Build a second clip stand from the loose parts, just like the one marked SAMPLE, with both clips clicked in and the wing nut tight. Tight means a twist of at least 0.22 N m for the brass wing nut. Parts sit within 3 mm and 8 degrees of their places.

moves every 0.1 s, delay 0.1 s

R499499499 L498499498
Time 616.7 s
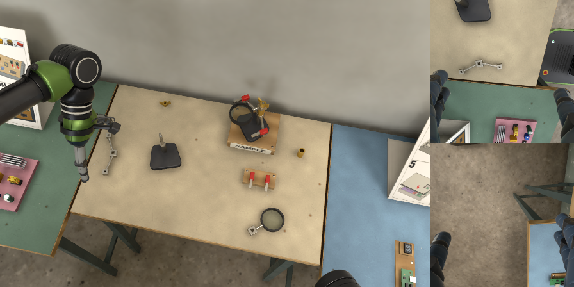C564 R551713241500600500518500598126t500425646i512574647m488574647e472649229 L433702345500600500482500402126t500575645i512426647m488426647e385616299

B501497502
B502490506
B504480513
L501499499 B507470520
B509461525
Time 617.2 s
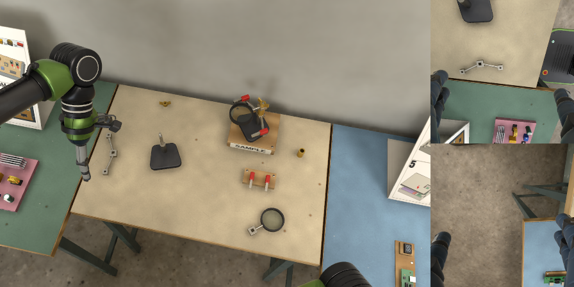C564 R554712245500600500516500599126t500425646i512574647m488574647e476649231 L434702346500600500484500401126t500575645i512426647m488426647e387616299

B511454529
B512449533
B513445535
B513444536
B513445536
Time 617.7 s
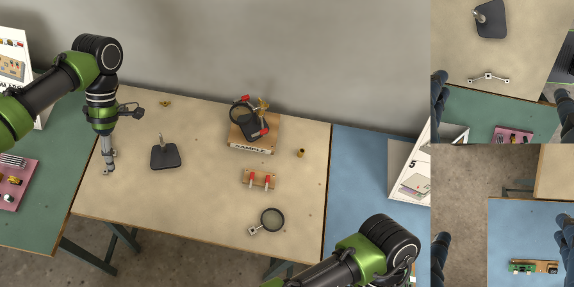C564 R577713266500600500504500600126t500425646i512574647m488574647e499649242 L446702352500600500496500400126t500575645i512426647m488426647e403615300

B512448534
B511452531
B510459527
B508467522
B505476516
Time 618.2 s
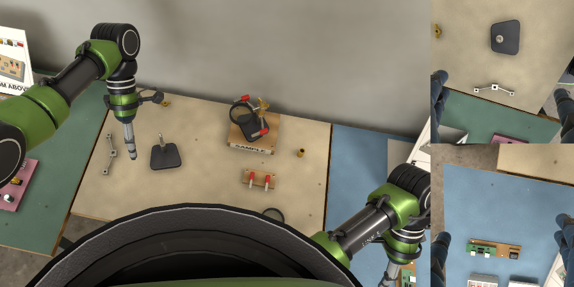C564 R596713289500600500493500600126t500425646i512574647m488574647e521649257 L455702360500600500507500400126t500575645i512426647m488426647e419616303

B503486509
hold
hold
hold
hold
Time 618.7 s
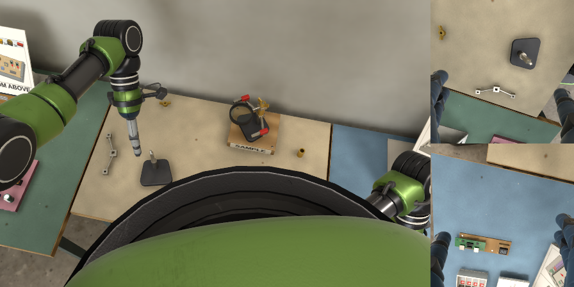C564 R598713294500600500491500600126t500425646i512574647m488574647e526650261 L456702362500600500509500400126t500575645i512426647m488426647e423617304

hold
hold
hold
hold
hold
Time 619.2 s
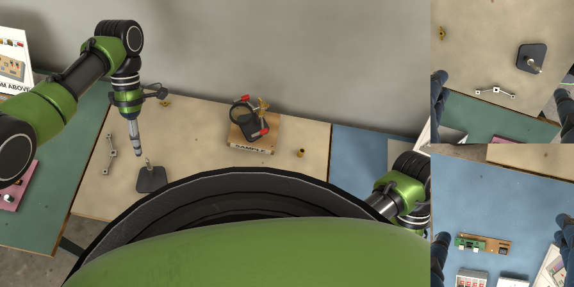C564 R599713294500600500491500600126t500425646i512574647m488574647e527649261 L456702362500600500509500400126t500575645i512426647m488426647e423616304

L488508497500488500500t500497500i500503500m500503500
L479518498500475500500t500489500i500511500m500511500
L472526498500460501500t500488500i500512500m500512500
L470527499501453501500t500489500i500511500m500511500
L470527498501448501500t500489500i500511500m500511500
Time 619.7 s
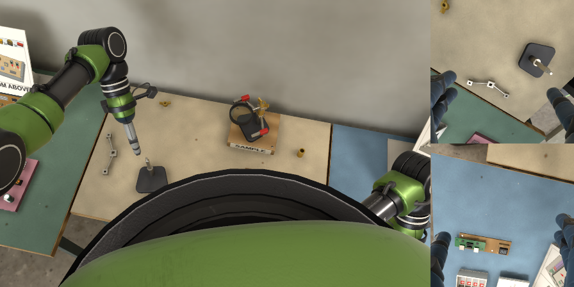C564 R598713294500600500491500600126t500425646i512574647m488574647e526649261 L450708362499600499541500409110t500564646i512437647m488437647e418621302

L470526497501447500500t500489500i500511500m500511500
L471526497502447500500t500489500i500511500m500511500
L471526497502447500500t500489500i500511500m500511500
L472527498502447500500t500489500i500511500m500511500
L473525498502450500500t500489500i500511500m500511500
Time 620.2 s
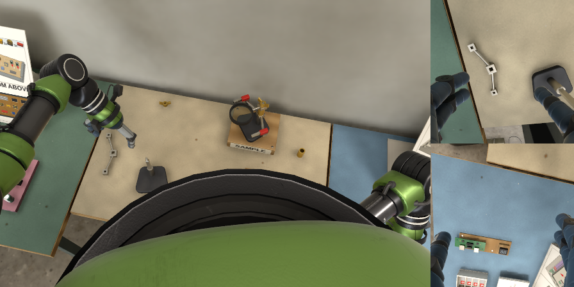C564 R598713294500600500491500600126t500425646i512574647m488574647e526649261 L437720361498600500594502466078t500548646i512453647m488453647e406636289

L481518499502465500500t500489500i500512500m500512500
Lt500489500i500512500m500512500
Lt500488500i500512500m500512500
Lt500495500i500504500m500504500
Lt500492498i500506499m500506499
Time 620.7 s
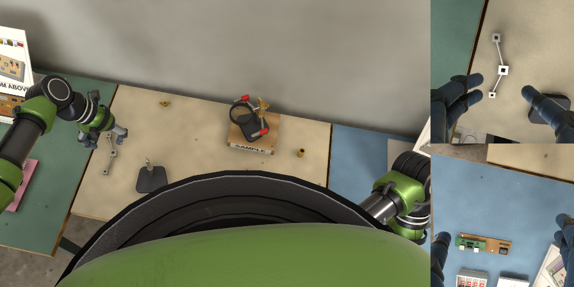C564 R598713294500600500491500600126t500425646i512574647m488574647e527649261 L431726361498600500600502505048t500533646i512468647m488468647e401642280

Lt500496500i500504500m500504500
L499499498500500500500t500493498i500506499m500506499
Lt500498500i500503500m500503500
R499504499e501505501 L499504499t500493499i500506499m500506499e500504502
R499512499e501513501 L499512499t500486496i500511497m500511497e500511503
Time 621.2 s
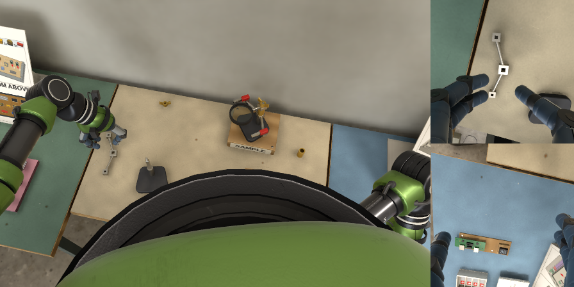C564 R598713294500600500491500600126t500425646i512574647m488574647e527649261 L431726361498600500600502505032t500525645i512476646m488476646e401642279

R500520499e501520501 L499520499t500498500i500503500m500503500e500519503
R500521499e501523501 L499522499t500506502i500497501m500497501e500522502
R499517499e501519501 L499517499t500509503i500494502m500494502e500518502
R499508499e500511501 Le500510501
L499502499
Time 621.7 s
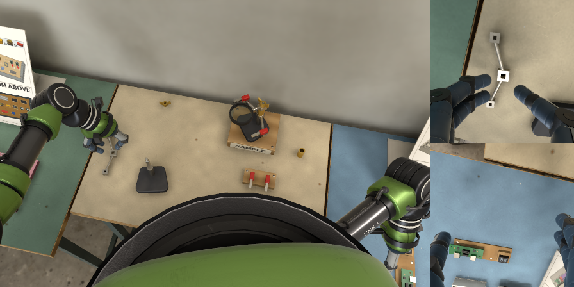C564 R598721294500600500491500600126t500425646i512574647m488574647e527657261 L431734361498600500600502505028t500523645i512478646m488478646e401649280

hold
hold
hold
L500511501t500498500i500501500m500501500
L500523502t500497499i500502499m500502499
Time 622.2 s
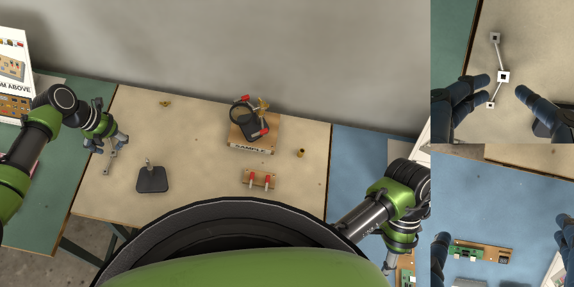C564 R598721294500600500491500600126t500425646i512574647m488574647e527658261 L431735361498600500600502505031t500525646i512477647m488477647e401650280

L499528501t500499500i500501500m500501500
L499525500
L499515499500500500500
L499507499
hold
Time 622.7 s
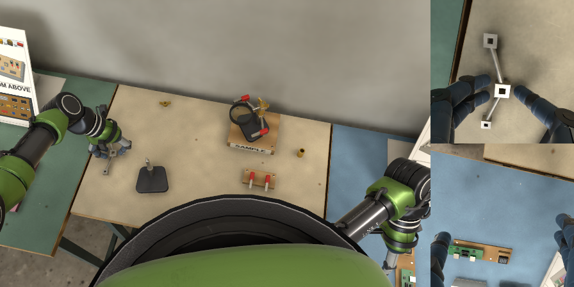C564 R598721294500600500491500600126t500425646i512574647m488574647e527658261 L431745362498600500600502505028t500523645i512478647m488478647e402646287

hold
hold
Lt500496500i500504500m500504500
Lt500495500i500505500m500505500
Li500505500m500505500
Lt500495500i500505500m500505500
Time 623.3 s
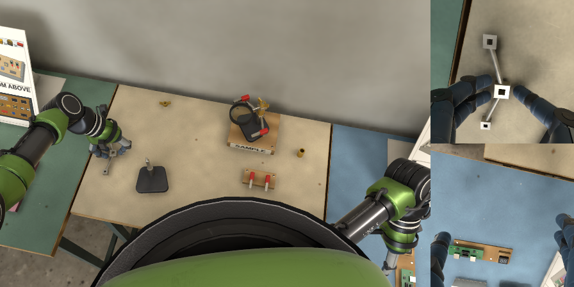C564 R598721294500600500491500600126t500425646i512574647m488574647e527658261 L431745362498600500600502504026t500522646i512479647m488479647e402645288

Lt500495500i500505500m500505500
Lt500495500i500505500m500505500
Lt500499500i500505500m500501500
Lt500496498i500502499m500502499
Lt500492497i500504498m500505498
